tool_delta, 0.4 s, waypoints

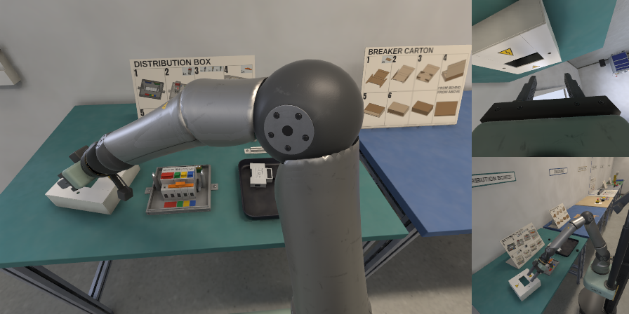R -398 420 368, -78 58 23, -37 -14 -92, 57. Base. Camera 547, 0 69 72, 100 0 0

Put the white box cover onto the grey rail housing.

R507506521488499449500
